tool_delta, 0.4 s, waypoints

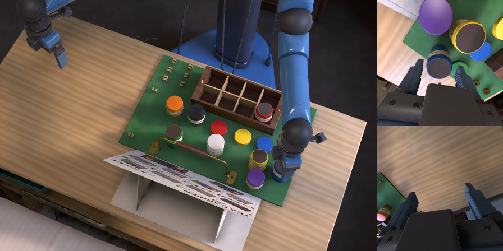R -412 1381 896, 0 100 0, -76 0 65, 94. L 278 1519 598, 0 100 0, -12 0 99, 64. Base. Camera 1614, 0 90 43, 100 0 0

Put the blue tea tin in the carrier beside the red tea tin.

R500500499 L500500526500500499500 B500500500
